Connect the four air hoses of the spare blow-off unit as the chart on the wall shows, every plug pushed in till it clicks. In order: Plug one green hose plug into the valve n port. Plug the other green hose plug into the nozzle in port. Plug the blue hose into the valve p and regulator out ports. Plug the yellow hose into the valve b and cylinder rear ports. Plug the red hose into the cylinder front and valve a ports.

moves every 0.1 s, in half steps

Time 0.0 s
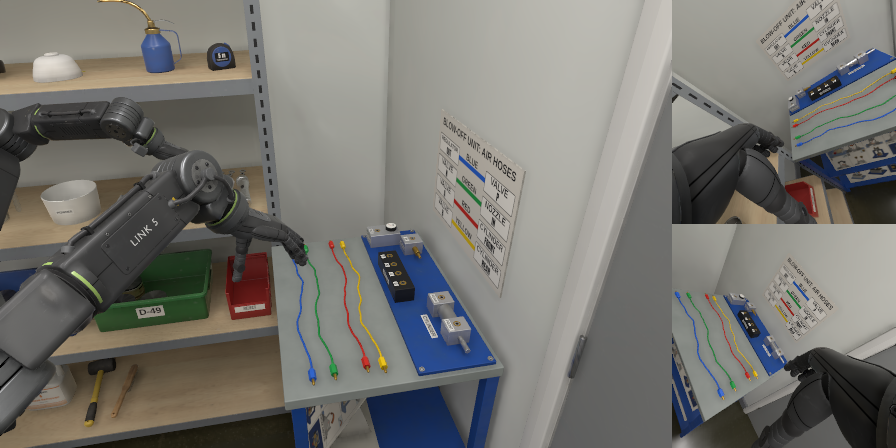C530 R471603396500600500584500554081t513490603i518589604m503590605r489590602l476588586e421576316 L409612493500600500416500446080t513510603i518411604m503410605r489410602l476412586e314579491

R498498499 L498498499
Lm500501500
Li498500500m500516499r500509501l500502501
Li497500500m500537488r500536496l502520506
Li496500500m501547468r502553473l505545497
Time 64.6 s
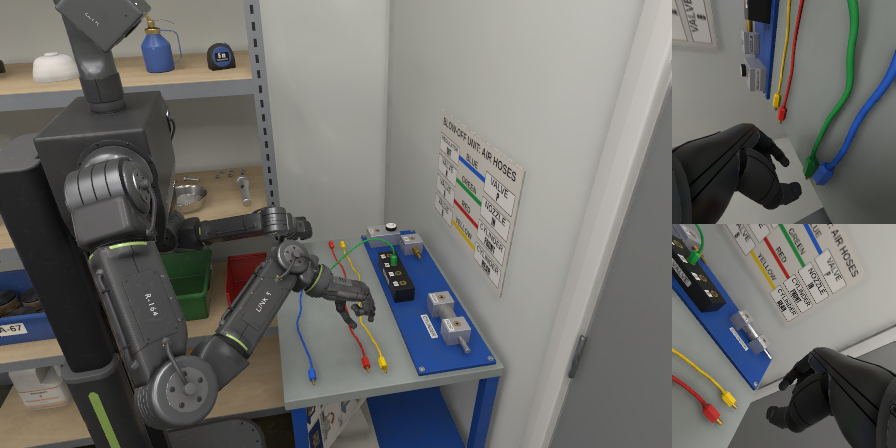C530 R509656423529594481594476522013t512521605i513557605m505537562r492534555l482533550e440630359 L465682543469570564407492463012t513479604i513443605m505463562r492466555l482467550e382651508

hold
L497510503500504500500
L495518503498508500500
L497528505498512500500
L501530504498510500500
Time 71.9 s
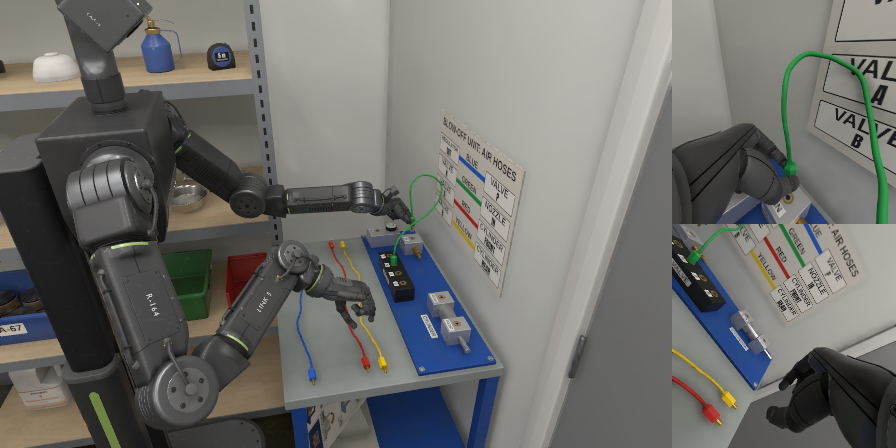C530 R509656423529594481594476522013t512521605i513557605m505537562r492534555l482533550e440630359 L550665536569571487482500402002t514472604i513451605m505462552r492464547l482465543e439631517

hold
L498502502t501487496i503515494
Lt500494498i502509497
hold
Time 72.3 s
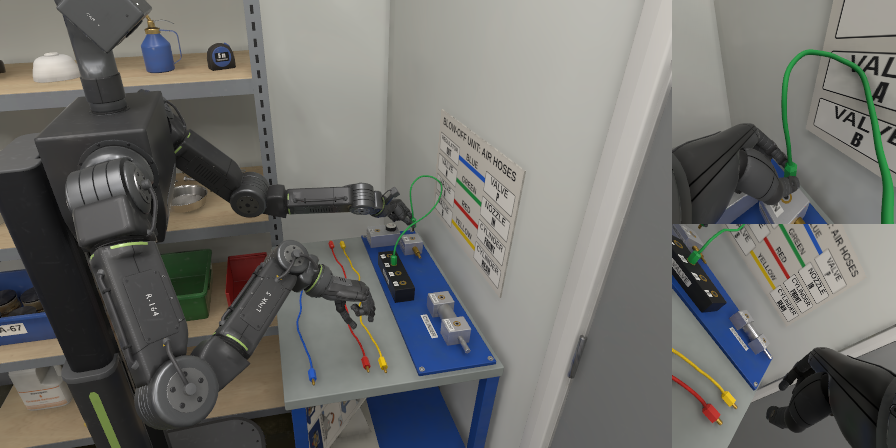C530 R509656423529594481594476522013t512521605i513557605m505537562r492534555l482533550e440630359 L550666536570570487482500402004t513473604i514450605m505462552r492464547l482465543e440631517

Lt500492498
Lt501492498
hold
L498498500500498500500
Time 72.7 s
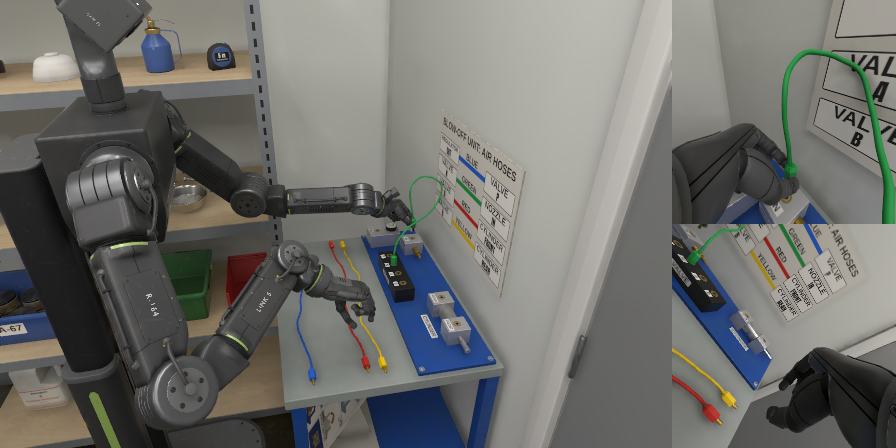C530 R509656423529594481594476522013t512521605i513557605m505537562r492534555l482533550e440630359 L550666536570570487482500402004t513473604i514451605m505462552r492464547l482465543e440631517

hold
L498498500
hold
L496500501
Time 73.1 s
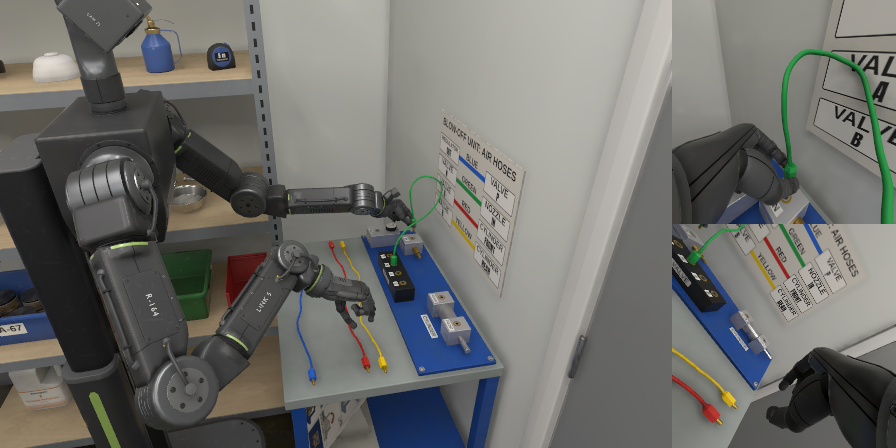C530 R509656423529594481594476522013t512521605i513557605m505537562r492534555l482533550e440630359 L550666536570571488483500401004t513473604i514451605m505462552r492464547l482465543e440630517

L496508501
L493520503
L493526503
L496526501
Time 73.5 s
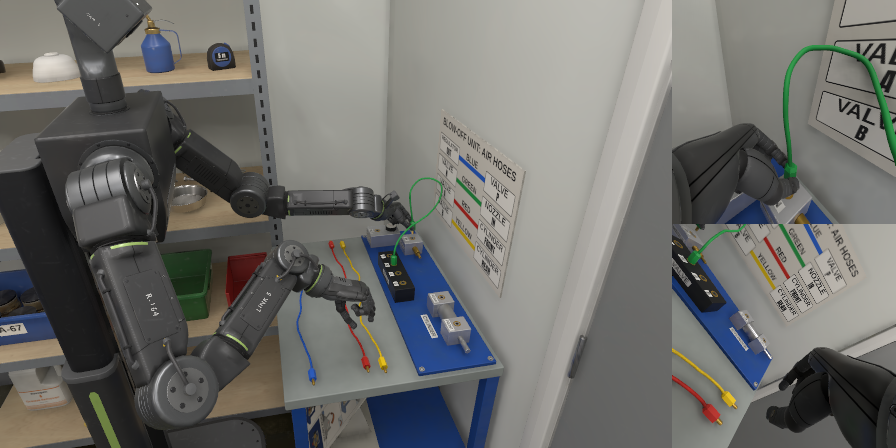C530 R509656423529594481594476522013t512521605i513557605m505537562r492534555l482533550e440630359 L550669536570571488483500401004t513473604i514451605m505462552r492464547l482465543e440631516

L496522501t503491498
L498516502
L498512502
L498510502
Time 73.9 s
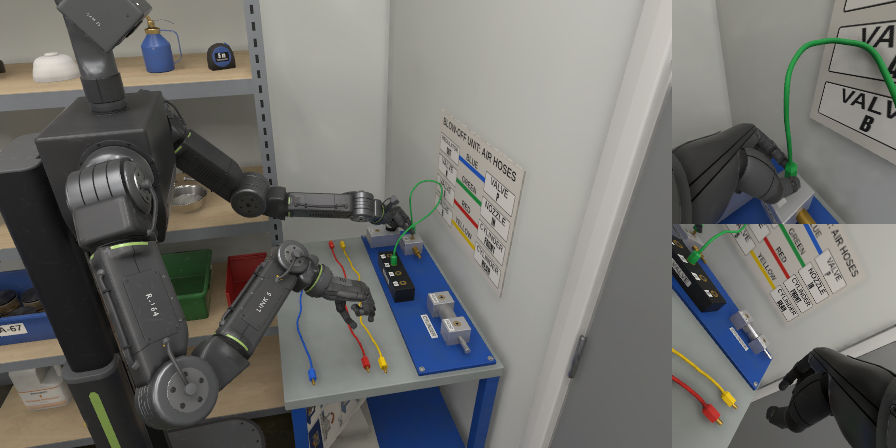C530 R509656423529594481594476522013t512521605i513557605m505537562r492534555l482533550e440630359 L550672536570571488483500401004t514473604i514451605m505462552r492464547l482465543e440630516

L498508500
hold
L498502500
hold
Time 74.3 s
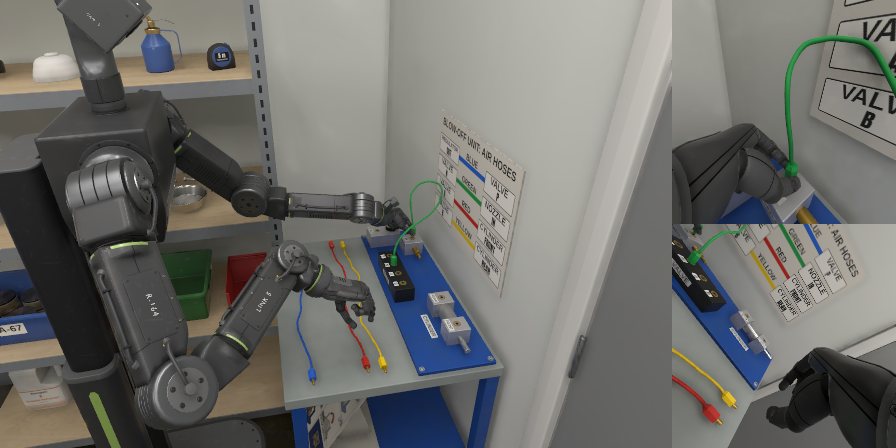C530 R509656423529594481594476522013t512521605i513557605m505537562r492534555l482533550e440630359 L550673536570571488483500402004t515473604i514451605m505462552r492464547l482465543e441630516

L498500502
hold
hold
L498502500t501490496i501511496
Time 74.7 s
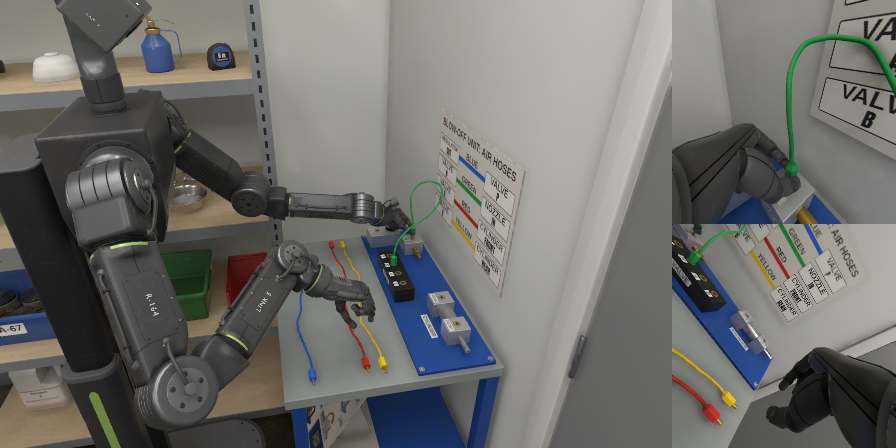C530 R509656423529594481594476522013t512521605i513557605m505537562r492534555l482533550e440630359 L550673536570571488483500401004t515473604i514451605m505462552r492464547l482465543e441630516

L498504500t500487495i501513495
L496506499
L496510499t501484494i502516493
L496512499t502482493i504520491
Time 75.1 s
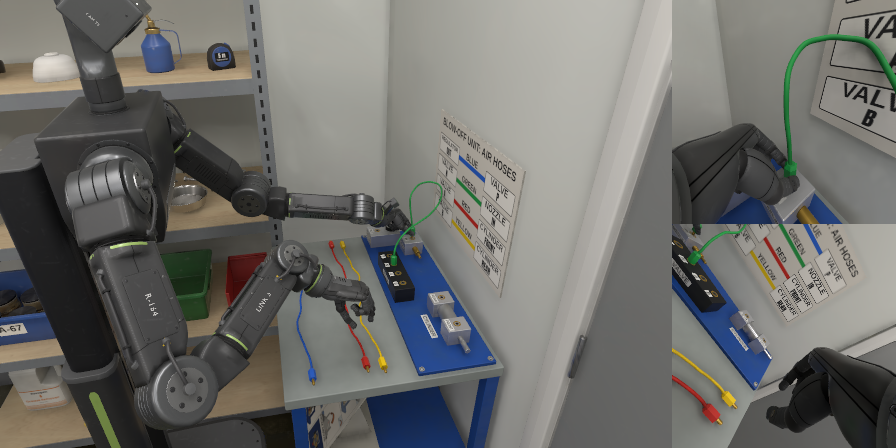C530 R509656423529594481594476522013t512521605i513557605m505537562r492534555l482533550e440630359 L550674536570570488483500401003t514472604i513450605m505462552r492464547l482465543e441630516

L498514500t502479491i504523489
L498512500t502477489i505525487
L498510500t502474488i506528485
Lt502473487i505529484
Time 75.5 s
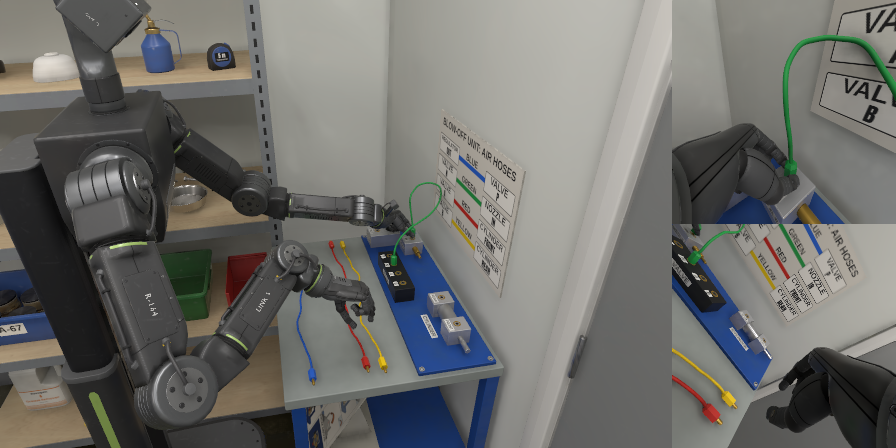C530 R509656423529594481594476522013t512521605i513557605m505537562r492534555l482533550e440630359 L550675536570570488483500402002t515471603i514451605m505462552r492464547l482465543e441629516

hold
hold
L498502500t501486495i503516494
L498498500t500501500i500501500
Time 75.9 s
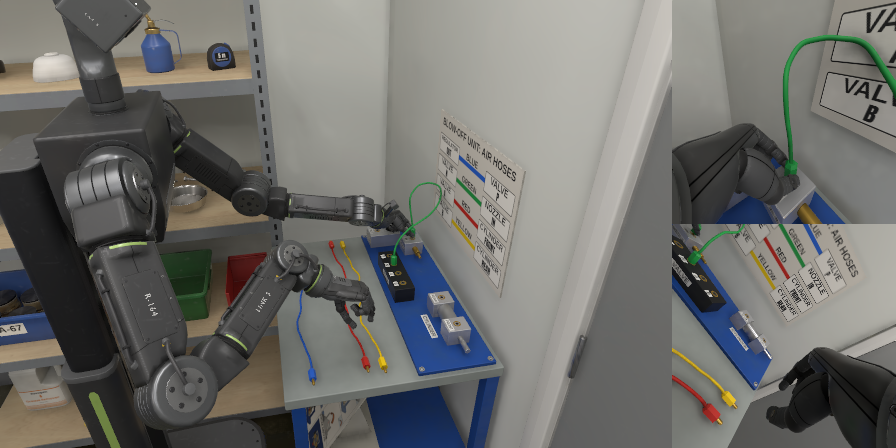C530 R509656423529594481594476522013t512521605i513557605m505537562r492534555l482533550e440630359 L550675536570570488483500402002t515471603i515450606m505462552r492464547l482465543e441629516

L498494500i499499500
L498490502t500501500i498499500
L498478502t500502500i499499499
L498468502t500499500i500501500
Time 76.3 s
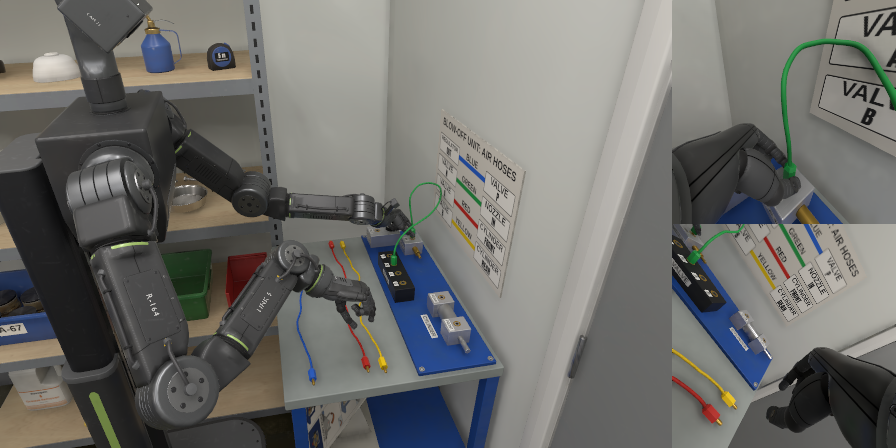C530 R509656423529594481594476522013t512521605i513557605m505537562r492534555l482533550e440630359 L550673536570571488483500402006t515474604i513448605m505462552r492464547l482465543e441630516

L498462500i500502500
L498464500t498500501i500503500m500502510r500502509l500502507
L498470500t498497501i500502500
L498480500
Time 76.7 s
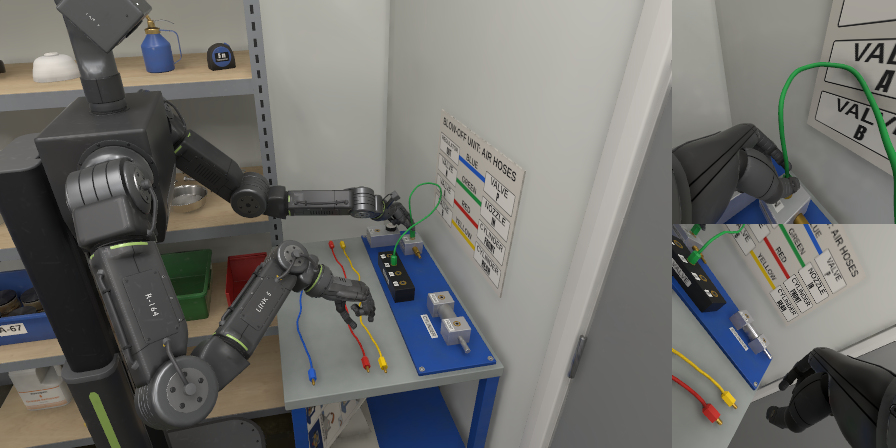C530 R509656423529594481594476522013t512521605i513557605m505537562r492534555l482533550e440630359 L550668536570571488483500401002t513472605i513450606m505464561r492466555l482467549e440630516

L498490502t499495500r500500502
L498498502t501489496i502513495m500499500r500500499
L498502502t500498500i500503500m500499500r500500499
L498506502t501491497i502509497
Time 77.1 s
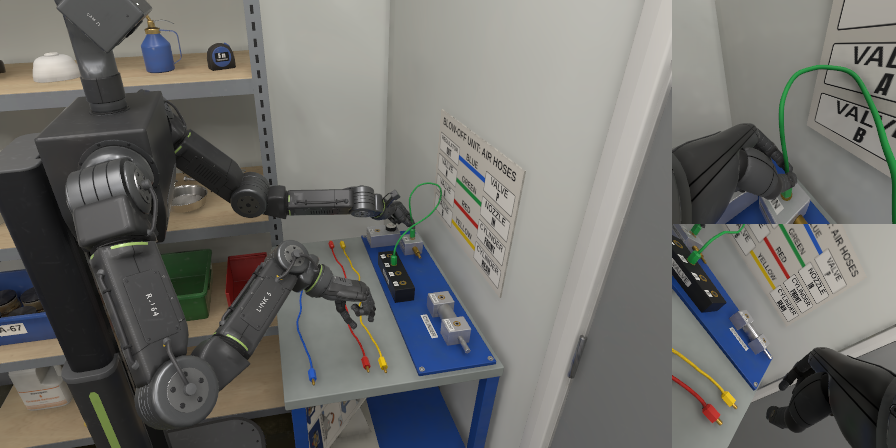C530 R509656423529594481594476522013t512521605i513557605m505537562r492534555l482533550e440630359 L550668536570571488483500401000t513468604i514454605m505463562r492466555l482467550e440630516

L498508502t502481492i504519491m500500497r500500498l501500498
L498514502t504471484i506528483
L498520502r500500498
L498526502m500500497r500500498l501500498
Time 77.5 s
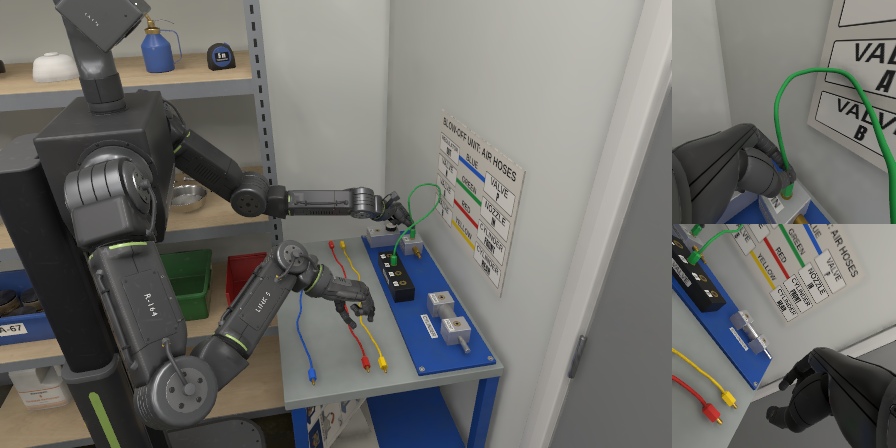C530 R509656423529594481594476522013t512521605i513557605m505537562r492534555l482533550e440630359 L550669536570570488483500402000t514464603i514457604m505463559r492466553l482467548e441630516

L498530502r500500498
L497532503m500500497r500500498l500500498
L499532506r500500498l500500498
L500528508m500500498r500500498
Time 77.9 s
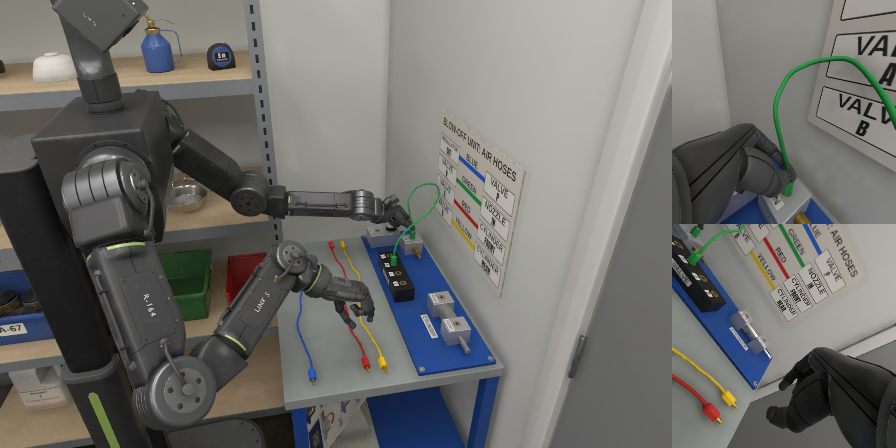C530 R509656423529594481594475522013t512521605i513557605m505537562r492534555l482533550e440630359 L550670536571570488482500402000t515464603i514457604m505463556r492466551l482467545e441629516

Lm500500498r500500498l500499498
L499528506m500500498r500499498
Lm500499498
L499528504l500499499
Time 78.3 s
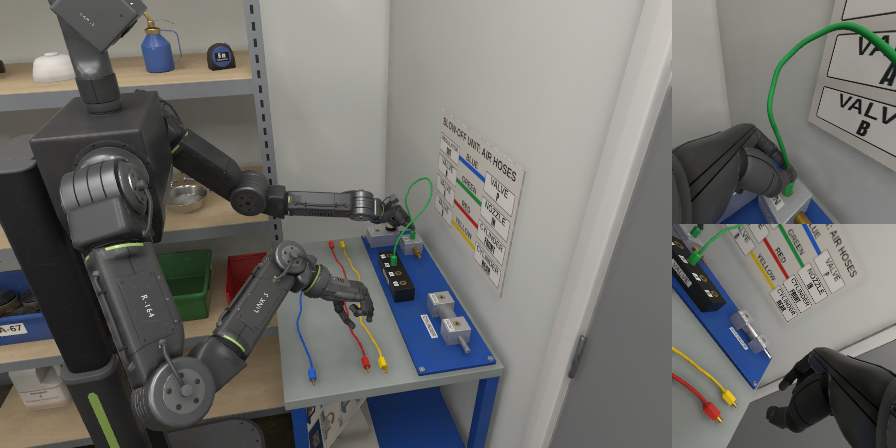C530 R508656423529594481594475522013t512521605i513557605m505537562r492534555l482533550e440630359 L550670536571569487482500402000t515464603i515457604m505463553r492466548l482466544e441629516

Lr499499499
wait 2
Lr500499499
hold
R503502505 L499524504t500483492i503517491m500500502r500500501l500500501
R501504504 L499520504t498500499i500500499m500501503r500501505l500501503
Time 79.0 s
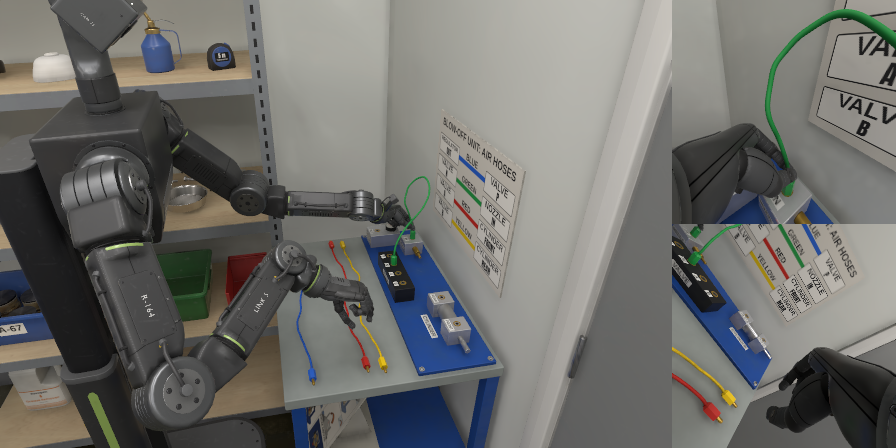C530 R508656423529594481594475522013t512521605i513557605m505537562r492534555l482533550e441631359 L550670536571569487482500402000t515464603i515457604m505462553r491464547l482465543e441629516

R499504506496500501500e482520514 L500512502t497513501i498488501m500501508l501502506
R497506503e462540532 L498502502t497516502i498486501m500501504r500501503l500501503
R491508504493500503500e443558553 L494490501t495517502i497485501m500500502r500502503
R484510500491502502500e430564566 L487470501t497511501i499492501m500500502r500501503l500500501
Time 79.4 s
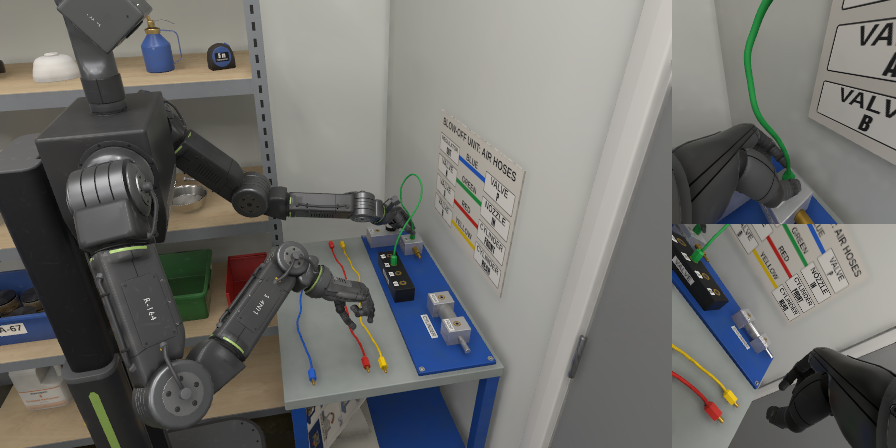C530 R509657424528594480594476523013t512521605i513557605m505537562r492534555l482533550e436635363 L551672536570571488483500402008t514476604i513446605m505463559r492466552l482467547e441630516

R476512497489502504500e426562575 L469460501502502500500t499502500i500499500m500500502e470522516
R475516494487504503500e427554578 L454458502504502501500t500498500e459528528
R474520496485504505500e433546577 L434464502509508504500t501496500i500502500m500500502r500500501l500500501
R474522498483504504500e438538574 L415472497514512509500l500500501
